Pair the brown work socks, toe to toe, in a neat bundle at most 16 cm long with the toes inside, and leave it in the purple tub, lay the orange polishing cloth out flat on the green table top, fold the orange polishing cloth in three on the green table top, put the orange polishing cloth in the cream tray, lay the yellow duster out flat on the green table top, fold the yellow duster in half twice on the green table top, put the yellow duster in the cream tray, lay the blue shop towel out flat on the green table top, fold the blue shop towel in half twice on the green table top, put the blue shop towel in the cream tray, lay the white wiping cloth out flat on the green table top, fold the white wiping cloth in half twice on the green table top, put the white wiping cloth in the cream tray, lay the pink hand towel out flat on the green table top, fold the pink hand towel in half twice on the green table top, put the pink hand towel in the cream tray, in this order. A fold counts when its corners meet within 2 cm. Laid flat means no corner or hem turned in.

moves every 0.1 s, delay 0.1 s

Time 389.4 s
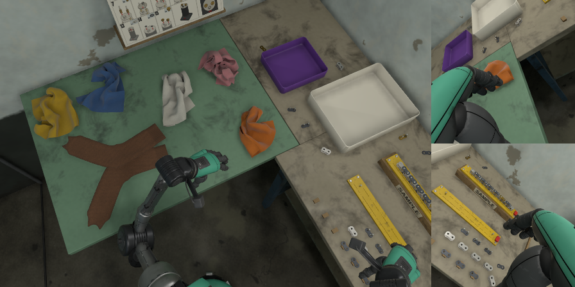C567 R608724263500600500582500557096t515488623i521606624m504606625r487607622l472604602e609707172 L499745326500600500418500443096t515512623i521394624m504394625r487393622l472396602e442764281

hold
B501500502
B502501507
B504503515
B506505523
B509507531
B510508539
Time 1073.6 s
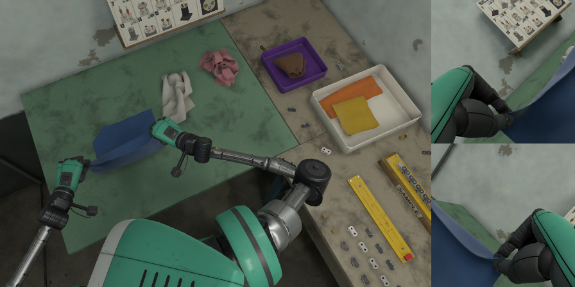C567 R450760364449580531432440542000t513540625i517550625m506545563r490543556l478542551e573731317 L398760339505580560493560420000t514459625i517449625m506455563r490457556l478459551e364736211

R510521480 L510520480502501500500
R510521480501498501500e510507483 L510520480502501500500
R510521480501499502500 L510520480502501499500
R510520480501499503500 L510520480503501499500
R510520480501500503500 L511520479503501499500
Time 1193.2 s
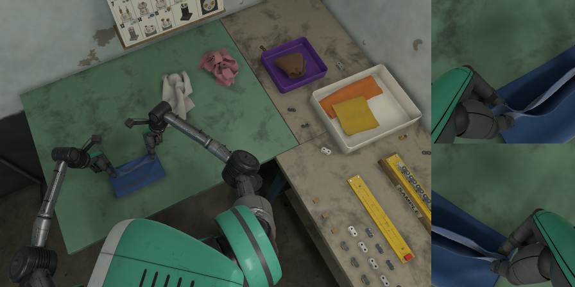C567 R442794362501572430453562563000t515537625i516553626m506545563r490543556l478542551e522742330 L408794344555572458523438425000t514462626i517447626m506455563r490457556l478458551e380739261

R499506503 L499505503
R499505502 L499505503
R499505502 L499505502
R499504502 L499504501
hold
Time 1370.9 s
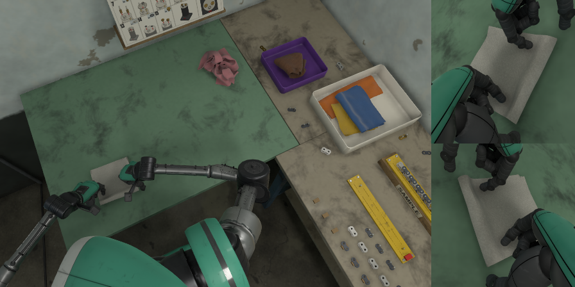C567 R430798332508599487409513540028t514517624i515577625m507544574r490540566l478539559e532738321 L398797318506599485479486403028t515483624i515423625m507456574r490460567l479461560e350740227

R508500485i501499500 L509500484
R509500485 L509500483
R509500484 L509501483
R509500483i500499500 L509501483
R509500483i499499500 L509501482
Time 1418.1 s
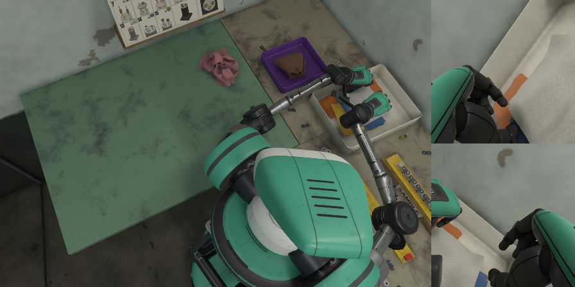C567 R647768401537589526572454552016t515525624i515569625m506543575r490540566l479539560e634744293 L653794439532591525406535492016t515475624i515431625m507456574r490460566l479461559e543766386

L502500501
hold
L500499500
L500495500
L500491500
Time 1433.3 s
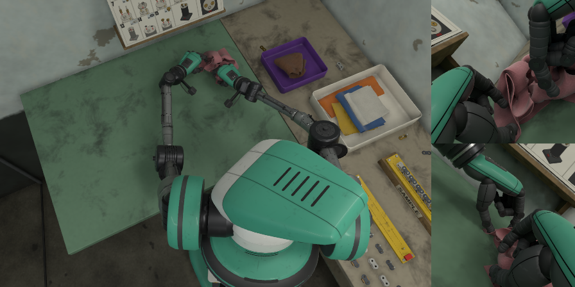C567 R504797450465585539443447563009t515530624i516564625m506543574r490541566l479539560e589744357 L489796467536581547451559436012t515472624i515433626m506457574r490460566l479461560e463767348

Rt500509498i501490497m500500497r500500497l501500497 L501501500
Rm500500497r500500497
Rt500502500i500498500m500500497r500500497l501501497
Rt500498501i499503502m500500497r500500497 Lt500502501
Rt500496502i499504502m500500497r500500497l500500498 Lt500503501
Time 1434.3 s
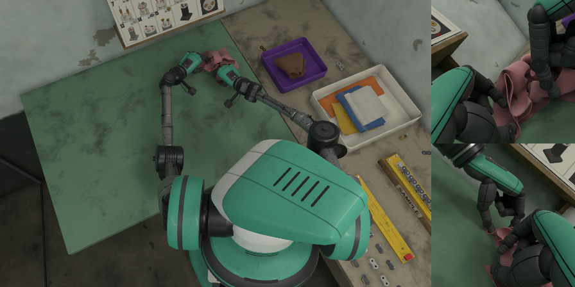C567 R504797450465585540443447563006t515533624i515564625m507543574r490540565l479539560e589744357 L489796467536581547451559436012t515471624i515433626m506457574r490460566l479461560e463767348

Rt500495501r500500501
Rt500495501 L499502499
R501501499t500495501 L498503499t501505500
R501502496t500495501 L496503497500499500500
R502502493500501500500t500494501 L493502494500497500500
R502502488500502500500 L489502489500496500500
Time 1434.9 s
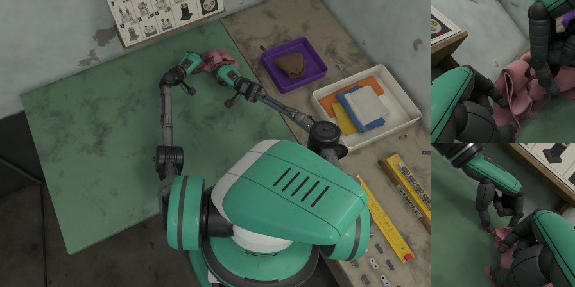C567 R504797449465585540444447563008t515531624i515564626m507544574r490540566l479539560e591746356 L488797466535581547451559436011t516470624i515433626m506457574r490460566l479461560e462768346

R504501484500503500500 L486502486500497500500t499507501
R504501481500503500500t500493502 L483501483500497500500
R504501481500503500500 L482501482499497500500t499508502
R503502480500503500500 L481501480499496500500t499508502
R503502480500503500500t501494501e514516489 L482502479499496500500t498508502
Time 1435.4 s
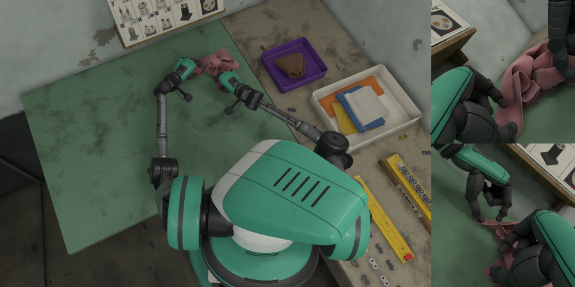C567 R506797441467585541447447566009t515530624i515564626m507544574r490540566l479539560e600756351 L481796459532581549455559433012t516472624i515433626m506457574r490460566l479461560e456775336

R503503479500503500500 L481502476499496501500
R503503478500503500500t501493501 L480502475499496501500
R503503477500504500500 L479502473499496501500t499508501
R502502476500504500500 L479502471499496500500
R502503476499504500500 L478503470499496500500
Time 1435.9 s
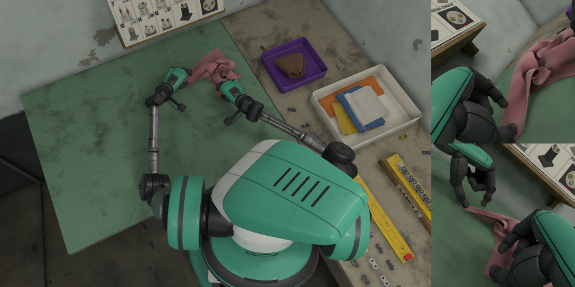C567 R508797430469584544451446568009t515530624i515564626m507544574r490540566l479539560e605764344 L471796446528582550460558429012t515472625i515433626m506457574r490460566l479461560e448780322

R501503475499503500500 L478503470499496500500
R501503476500503500500 L479503470498497501500
R500502476500504500500e506511489 L480503470498497501500
R500502477 L481503470499497501500
R500503477499503499500t500493501 L481503470499496500500t500508501
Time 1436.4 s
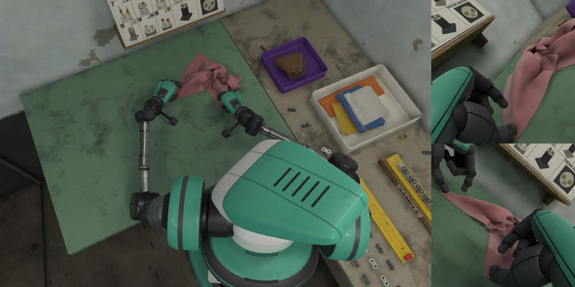C567 R508797418471584546455446571009t515529624i515564626m507544574r490540566l479539560e609770339 L461796431524583551464556425012t515472624i515433626m506457574r490460566l479461560e442782306

R499503477499503499500 L481502470498496500500t500509501
R499503477500503500500 L481503470498497500500
R499502478500503500500 L482503469499497501500
R499502479 L483503469499497501500
R498502479499502500500 L483503468498497500500t499509501
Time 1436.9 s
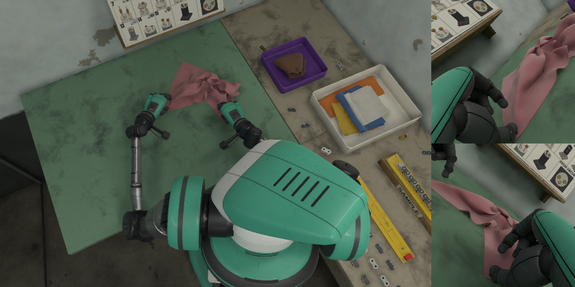C567 R508797407474584547458446573010t515529624i515564626m507544574r490540566l479539560e610775333 L452796416520584551469555423012t515472624i515433626m506457574r490460566l479461560e439781290

R498503479500503500500 L483503468498497500500
R498502479500503500500e499506491 L484503467499496500500
R497502479500503499500 L485503467499496501500
R498502485t501493502 L489503477
L494503489t500510501
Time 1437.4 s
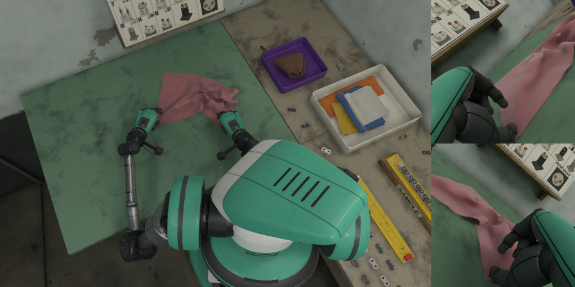C567 R508797397476584548461446575010t515529624i515564626m507544574r490540566l479539560e610778329 L444796400516584551473554420012t515472624i515433626m506457574r490460566l479461560e441779274

R500503499499500500500t501494501
hold
Rt501494501 Lt499510502
Rt501494501
hold
R499504501 L500504501
Re500496498 Le502497500
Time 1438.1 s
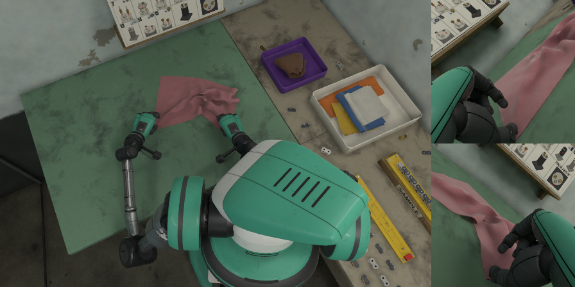C567 R508797396476585548462447575010t515529624i515564626m507544574r490540566l479539560e610778329 L444796399516585551473553420012t515472624i515433626m506457574r490460566l479461560e440779274

Re499492496 Le503494500
Rt501494501e499487493 L499505501e505490500
Re498485491 Lt499510501e505488500
Re498482490 Le506485500
Re497481490 Le506484500
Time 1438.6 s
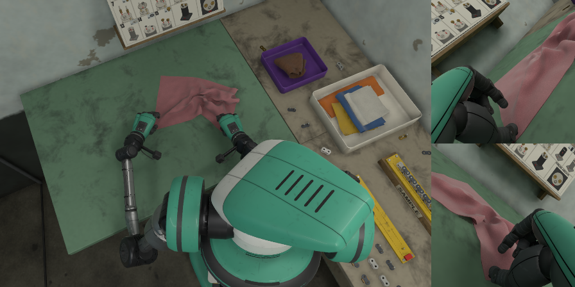C567 R508797396476585548461447575010t515528625i515564626m507544574r490540566l479539560e609771326 L444796399516585551473553420013t515473624i515433626m506457574r490460566l479461560e442774274

Re496481490 Le507483501
Rt501496501e496482490 L499505500e507484501
R500504500e496483491 Le507485502
Re496485493 L500504500e506487502
R499503500e496487494 Le505489502
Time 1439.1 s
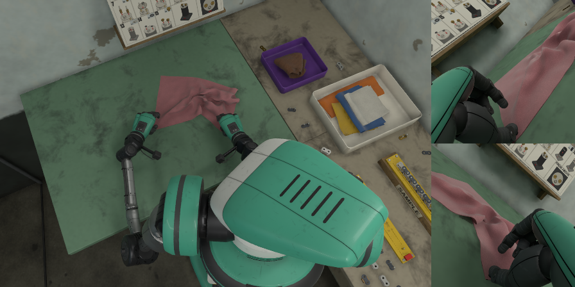C567 R508797396476585548461447575010t515529625i515564626m507544574r490540566l479539560e607762322 L444796399516585551473553420013t515473624i515433626m506457574r490460566l479461560e445765274

Re497491495 Le504492502
L499503500
R500503500
hold
hold
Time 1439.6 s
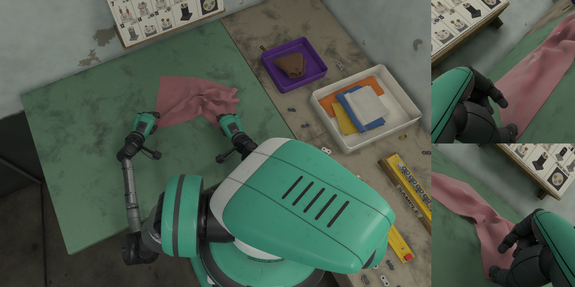C567 R508797396476585547461447575010t515529625i515564626m507544574r490540566l479539560e607760321 L444796399516585551473553420013t515473624i515433626m506457574r490460566l479461560e446763275

Lt499509502
Rt500496500
hold
R501502501 L501504501 B500500501
R503502502 L503504503 B499501503
R506502502500501500500 L505504505500501500500t499510501 B499502504
R508502503 L507504506 B498503505
R510502504500502500500t500496501 L510504507500502500500 B498504507
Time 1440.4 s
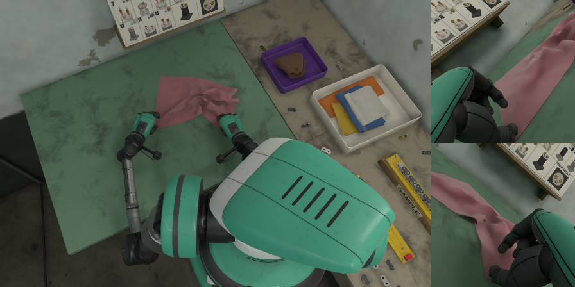C567 R508797396476585548461447575009t515529624i515564626m507544574r490540566l479539560e607760321 L444796399516585551473553420013t515473625i515433626m506457574r490460566l479461560e445764275

R513502505500502500500 L513504509500502500500 B497505510
R515502505500503500500 L516504510500503499500t499510501 B497506511
R517502506500503500500 L518504512 B497507513
R519502507500503500500 L520504513500503500500 B496508514
R522502508500503499500t500496502e514494498 L522504515500503500500t500510501 B496508516
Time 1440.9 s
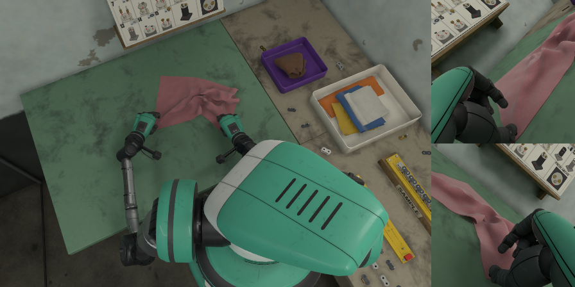C567 R508797396476584548462446575010t515529624i515564626m507544574r490540566l479539560e607759321 L444796399516585551474553420013t514473625i515433626m506457574r490460566l479461560e443765274

R524502508499504499500 L524504516500504500500 B495509517
R526502508499504500500 L527504517500504500500 B495510519
R528503509500504500500t499496501 L528504518499504500500 B494511520
R529503509500505500500t499495500 L530504518499504500500t500508501 B494511522
R531503510500505500500t499495500 L531504519500505500500 B494511523
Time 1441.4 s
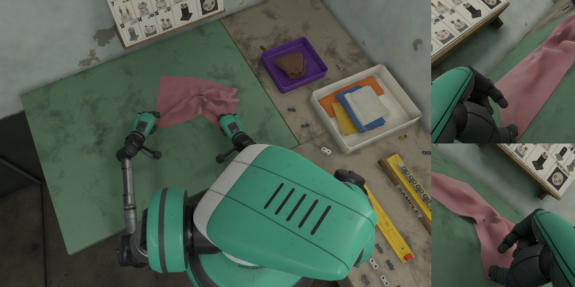C567 R508797396476584548461447575009t515530625i515564626m507544574r490540566l479539560e606757321 L444796399516585550474553419014t515474624i515433626m506457574r490460566l479461560e440766274

R533503510500505500500e519493496 L533504520500505500500 B493512523
R534503510500505500500 L534504521500505500500 B493512524
R534502511500505499500 L535504522500505500500 B493513525
R535502511500505499500 L536504522500506500500 B493513525
R536502511500505500500 L537504523500506500500 B492514525
